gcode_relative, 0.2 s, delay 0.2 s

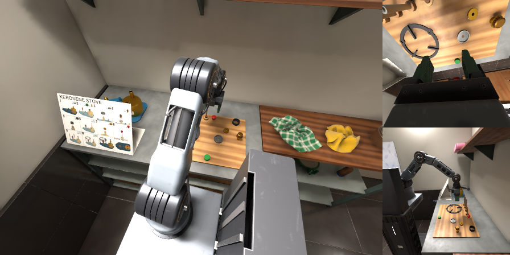R 12 -521 226, 0 -2 -100, -100 4 0, 62. Base. Head -75 52. Camera -40 94 835, 16 -59 -79, -97 -26 0

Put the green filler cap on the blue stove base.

G91 G1 X-4.4 Y35.6 Z-12.4 A0.7 B0.2 C1.8 S62.1
